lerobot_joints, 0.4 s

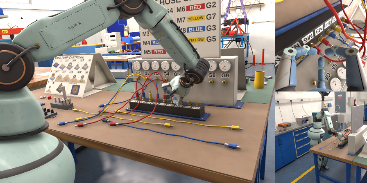R joints 33 54 82 74 64 -132, 594 -158 890, 51 66 -56, 40 39 83, 23, tips 0 -20 133, 17 10 132, -16 10 132. Torso joints 280. Base. Camera -315 -592 1179, 80 55 -25, 55 -83 -9
{"j1.pos": 32.8, "j2.pos": 53.9, "j3.pos": 81.6, "j4.pos": 74.0, "j5.pos": 64.0, "j6.pos": -132.0, "grip.pos": 16, "thumb_x.pos": 0.0, "thumb_y.pos": -20.2, "thumb_z.pos": 132.7, "index_x.pos": 16.6, "index_y.pos": 9.7, "index_z.pos": 132.1, "middle_x.pos": -16.2, "middle_y.pos": 9.5, "middle_z.pos": 132.3, "t1.pos": 280.0, "forward.pos": 0.0, "left.pos": 0.0, "turn_left.pos": 0.0}

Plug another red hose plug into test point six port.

{"j1.pos": 33.9, "j2.pos": 52.7, "j3.pos": 82.9, "j4.pos": 73.4, "j5.pos": 64.8, "j6.pos": -132.3, "grip.pos": 16, "thumb_x.pos": 0.0, "thumb_y.pos": -21.5, "thumb_z.pos": 134.3, "index_x.pos": 16.1, "index_y.pos": 9.6, "index_z.pos": 132.2, "middle_x.pos": -15.5, "middle_y.pos": 8.7, "middle_z.pos": 132.3, "t1.pos": 280.0, "forward.pos": 0.0, "left.pos": 0.0, "turn_left.pos": 0.0}
